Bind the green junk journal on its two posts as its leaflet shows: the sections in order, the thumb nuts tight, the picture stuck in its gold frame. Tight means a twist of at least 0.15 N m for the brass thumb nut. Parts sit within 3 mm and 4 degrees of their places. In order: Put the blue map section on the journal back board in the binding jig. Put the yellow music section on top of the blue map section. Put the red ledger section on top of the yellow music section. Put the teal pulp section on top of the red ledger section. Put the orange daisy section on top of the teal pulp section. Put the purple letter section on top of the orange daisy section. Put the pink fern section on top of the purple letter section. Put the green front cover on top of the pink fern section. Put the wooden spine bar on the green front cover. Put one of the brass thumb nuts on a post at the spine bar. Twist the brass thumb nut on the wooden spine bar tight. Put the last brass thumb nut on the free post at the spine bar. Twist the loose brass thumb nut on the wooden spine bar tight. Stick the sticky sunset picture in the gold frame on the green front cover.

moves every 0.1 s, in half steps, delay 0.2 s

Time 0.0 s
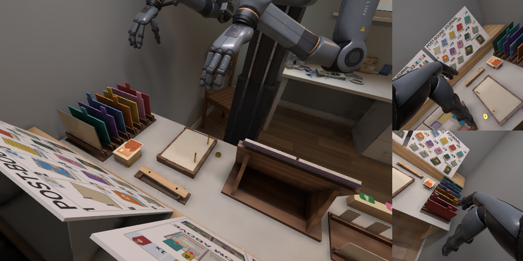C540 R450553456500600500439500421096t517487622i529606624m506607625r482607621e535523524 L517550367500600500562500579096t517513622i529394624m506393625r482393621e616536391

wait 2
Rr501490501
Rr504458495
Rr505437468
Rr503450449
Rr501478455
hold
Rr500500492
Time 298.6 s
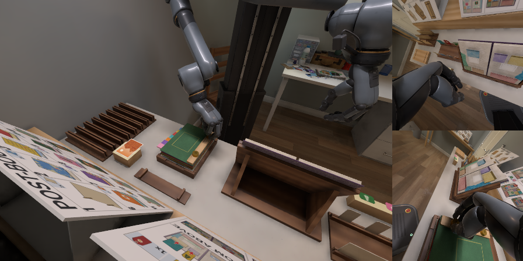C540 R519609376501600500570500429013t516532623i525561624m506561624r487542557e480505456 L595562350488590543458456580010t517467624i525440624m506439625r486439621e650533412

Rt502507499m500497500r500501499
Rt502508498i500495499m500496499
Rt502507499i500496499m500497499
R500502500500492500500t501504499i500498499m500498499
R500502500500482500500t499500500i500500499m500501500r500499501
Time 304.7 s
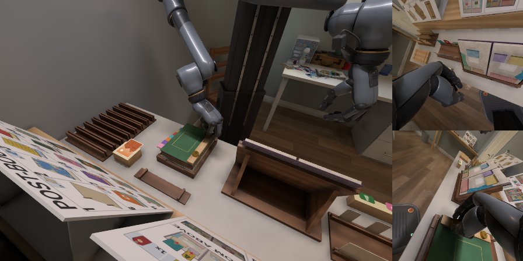C540 R520609376501600500574499433013t516532624i525560624m506562625r486543557e474504452 L595562350488590543458456580010t517467624i525440624m506439625r486439621e650533412

Rt503506498m500495498r500500502
hold
hold
hold
R498504498498488500500t500502500m500498499
R500504498498472500500t499500500i500500501m500500501
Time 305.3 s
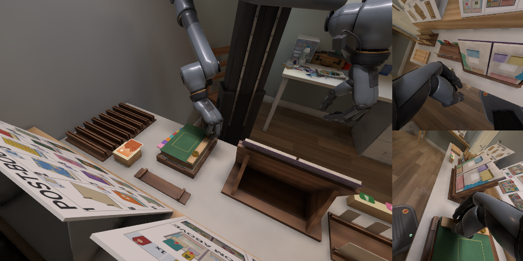C540 R520608376500600500567500425011t518533623i525559624m506562625r487542560e484505459 L595562350488590543458456580010t517467624i525440624m506439625r486439621e650533412

R500504498500448500500t500499500i500501500m500501500e399494425
R502504500500426500500t500498500i500502500m500502500
R502504500500406500500t499498500i500503500m500503500
R496504498500394500500t499498500i500504500m500503500e391478313
R492504497500390500500t498494500i501507500m500506500r500499502e436490332
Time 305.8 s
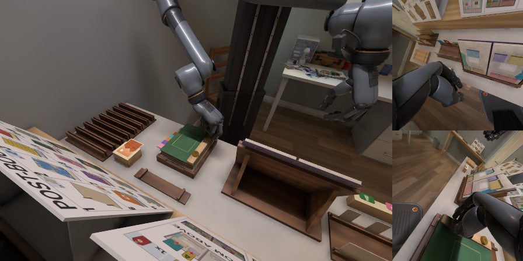C540 R520609376500600499588499453014t519531623i525560624m506563625r487542560e464503444 L594562350488590543458456580010t517467624i525440624m506439625r486439621e650533412

R496500498502390500500t498493500r500499504e474506363
R498498500502388500500t498494500i500505500m500503499r500499505e500520390
R500498502502388500500t500499500r500499504
R500498500502388500500
R498498498500388500500
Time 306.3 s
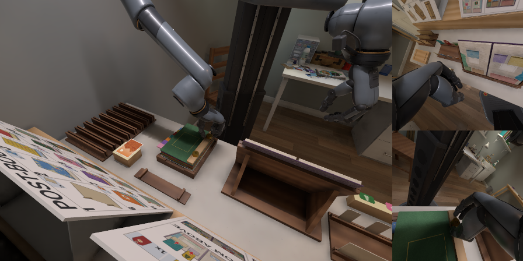C540 R519609376500600499588500548029t517524623i525568625m506569625r487541564e449502404 L594562349488590543458456580010t517467624i525440624m506439625r486439621e650533412

R498500496500388500500r500500501
R500500496500388500500
R500500498500388502500
R502500498500390502500
R502500498500398502500
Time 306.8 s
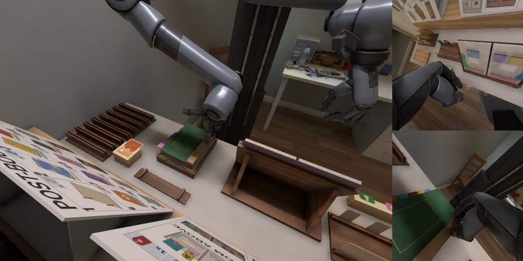C540 R518609375502600500505500600029t517524623i526569625m506570624r487540567e457510385 L594562349488590543458456580010t517467624i525440624m506439625r486439621e650533412

R500500498500412502500
R500498498500438502500
R502498498500462500500
R502500500500482500500
hold
